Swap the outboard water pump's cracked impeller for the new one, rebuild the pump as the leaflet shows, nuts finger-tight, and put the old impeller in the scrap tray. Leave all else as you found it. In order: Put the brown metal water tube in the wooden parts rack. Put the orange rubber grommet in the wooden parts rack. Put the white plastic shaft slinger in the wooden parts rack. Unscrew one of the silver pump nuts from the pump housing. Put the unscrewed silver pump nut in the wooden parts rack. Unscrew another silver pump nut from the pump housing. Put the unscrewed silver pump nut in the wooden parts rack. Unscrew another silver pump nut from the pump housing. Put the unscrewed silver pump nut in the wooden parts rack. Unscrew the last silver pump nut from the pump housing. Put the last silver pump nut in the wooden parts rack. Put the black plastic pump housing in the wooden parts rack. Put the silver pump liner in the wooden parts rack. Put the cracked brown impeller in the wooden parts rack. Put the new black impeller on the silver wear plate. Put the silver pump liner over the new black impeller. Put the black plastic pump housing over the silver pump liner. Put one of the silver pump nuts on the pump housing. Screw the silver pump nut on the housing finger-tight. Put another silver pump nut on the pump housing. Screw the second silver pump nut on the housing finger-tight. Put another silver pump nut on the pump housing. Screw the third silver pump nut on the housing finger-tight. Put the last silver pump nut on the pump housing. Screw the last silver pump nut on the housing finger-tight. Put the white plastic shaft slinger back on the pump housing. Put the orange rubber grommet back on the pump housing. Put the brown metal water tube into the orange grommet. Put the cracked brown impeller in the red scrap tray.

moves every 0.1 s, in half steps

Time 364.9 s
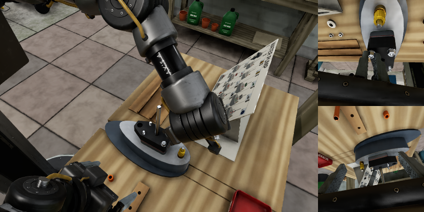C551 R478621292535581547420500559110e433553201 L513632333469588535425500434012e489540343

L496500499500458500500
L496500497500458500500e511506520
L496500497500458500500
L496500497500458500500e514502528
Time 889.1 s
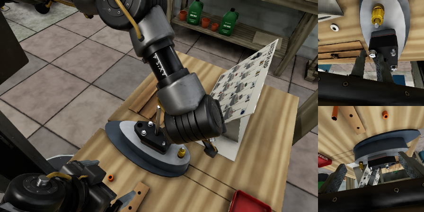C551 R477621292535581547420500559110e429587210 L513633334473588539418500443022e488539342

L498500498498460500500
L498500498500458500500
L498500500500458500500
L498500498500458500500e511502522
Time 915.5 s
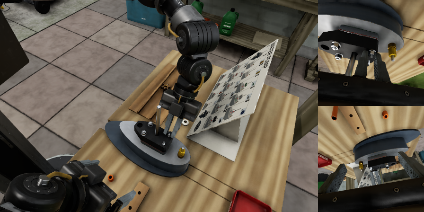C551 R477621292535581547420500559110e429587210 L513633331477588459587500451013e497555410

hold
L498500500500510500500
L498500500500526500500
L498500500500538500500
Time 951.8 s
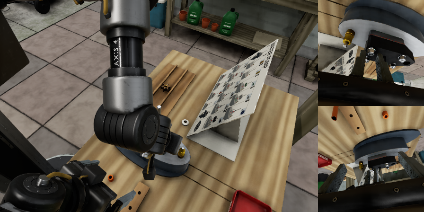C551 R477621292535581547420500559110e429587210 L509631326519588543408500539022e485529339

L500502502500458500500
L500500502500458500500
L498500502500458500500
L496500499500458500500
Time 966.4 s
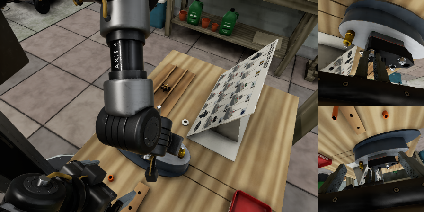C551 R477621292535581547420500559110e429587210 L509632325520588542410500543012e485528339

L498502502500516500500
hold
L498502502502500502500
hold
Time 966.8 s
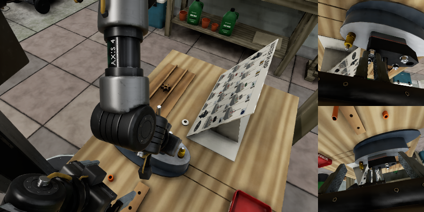C551 R477621292535581547420500559110e429587210 L509632325524588541413500549012e485527339

hold
L498502502500498500514
L498502502500498500510
hold
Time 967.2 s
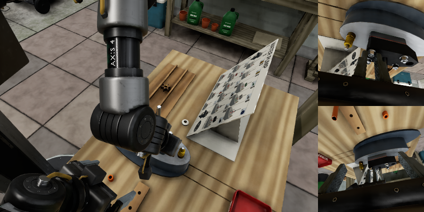C551 R477621292535581547420500559110e429587210 L509632325524588541413500549022e485527339

hold
L500498500500498502500
L500498500500484500500
L500498502500468500500
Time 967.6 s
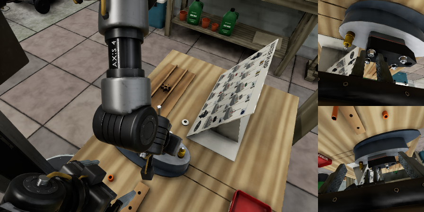C551 R477621292535581547420500559110e429587210 L509632325520588542410500543022e485528339

L500500502500458500500
L498500500500458500500
L498500500500458500500
L498500500500458500500
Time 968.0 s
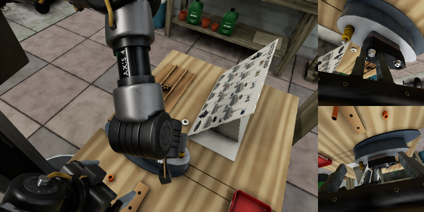C551 R477621292535581547420500559110e429587210 L509632325507588546401500514022e485532338

L498500500500458500500
L498498500500458500500
L498498500500458500500
L498500500500458500500e499514496
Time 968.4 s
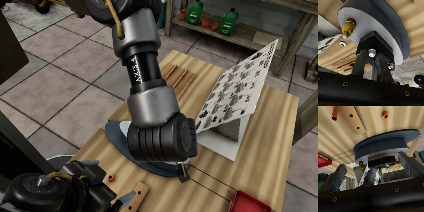C551 R477621292535581547420500559110e429587210 L508632325493588546401500484022e485537337

L496500499500458500500
L498500502500458500500
L498500502500458500500e502510500
L498502500500458500500
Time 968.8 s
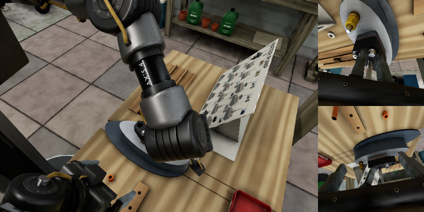C551 R477621292535581547420500559110e429587210 L508632325479588542410500456022e486539337

L498500498500458500500e502506502
L498502500500458500500
L500498500500458500500e508502513
L500498502500458500500
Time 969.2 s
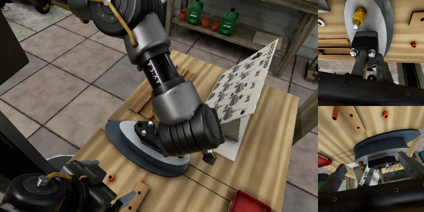C551 R477621292535581547420500559110e429587210 L508632325468588534427500431022e487541338

L498500502500458500500e512500524
L496500499500458500500
L498498498500458500500
L499500496500458500500e517498535
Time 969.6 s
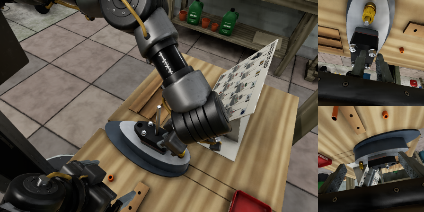C551 R477621292535581547420500559110e429587210 L507632325459588523451500413022e490542344

L501500496500458500500
L500498498500458500500
L500500500498458500500
L500502500498458500500e521500562
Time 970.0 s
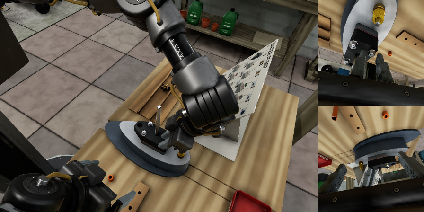C551 R477621292535581547420500559110e429587210 L507632324454588510478500402022e493542352

L500502500500458500500
L500500498500460500500
L500500498500474500500
hold
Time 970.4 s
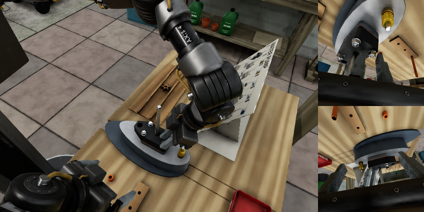C551 R477621292535581547420500559110e428587210 L507632324453588500501500400022e497543363

hold
hold
L498498500500500500478
hold
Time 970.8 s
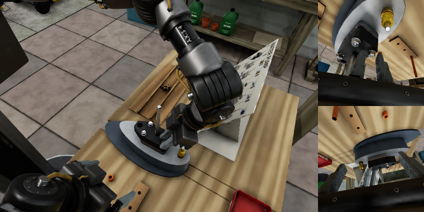C551 R477621292535581547420500559110e428587210 L507632324453588500501500400022e497543363

hold
L500500500
hold
hold
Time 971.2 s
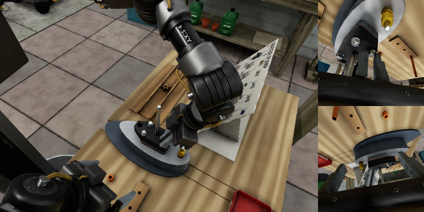C551 R477621292535581547420500559110e428587210 L507632324453588500501500400012e497543363

L500500502500510500500
L500500502500526500500
L499500504500538500500
L497500504500542500500
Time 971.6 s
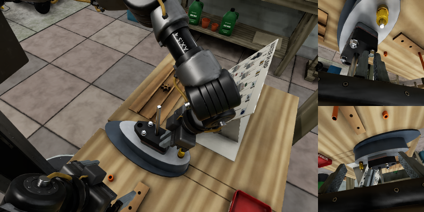C551 R477621292535581547420500559110e428587210 L507632324454588508482500402012e495542357

L499500504500542500500
L499500504500542500500
L499500504500542500500
L499500504500542500500
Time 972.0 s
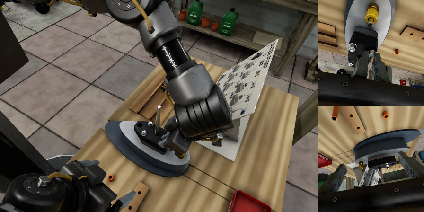C551 R477621292535581547420500559110e428587210 L507632324458588521454500411012e491540346

L499500504500542500500
L499500504500542500500
L502500502500542500500
L502500502500542500500
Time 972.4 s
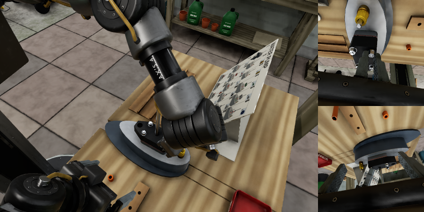C551 R477621292535581547420500559110e428587210 L508632325466588533430500428012e487539339

L502500502500542500500
L501498504500544500500
L501500504500542500500
L501500504500542500500
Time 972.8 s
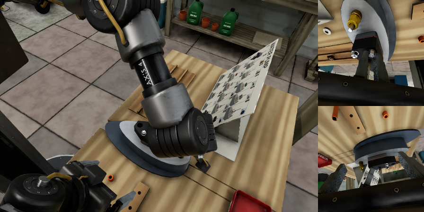C551 R477621292535581547420500559110e428587210 L508632325478588541412500452012e485537336

L501500504500542500500
L501500504500542500500e498490500
L501500504500542500500
L501500504500542500500
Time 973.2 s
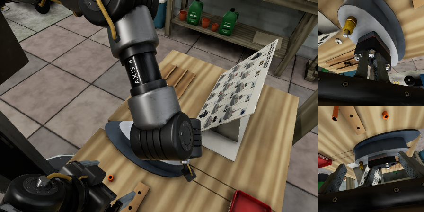C551 R477621292535581547420500559110e429587210 L508632325491588546402500481012e484535335

L501500504500542500500e501486504
L499500504500540500500e506494511
L501500504500540500500
L501498504500542500500
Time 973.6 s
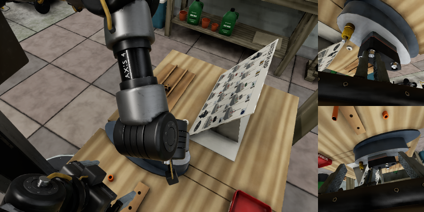C551 R477621292535581547420500559110e429587210 L509632325505589546400500510012e484532336

L502500502502542500500e504490511
L502500502502542500500
L502500502500542502500
L500500502500542502500e502486510
